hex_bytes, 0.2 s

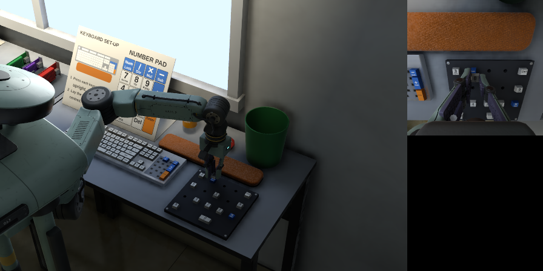R 47 1308 1347, 0 100 0, 86 0 -52, 16. Base. Camera 2169, 1 65 76, 100 -1 0

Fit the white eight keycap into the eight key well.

7CD5E8800800800800E76800800800
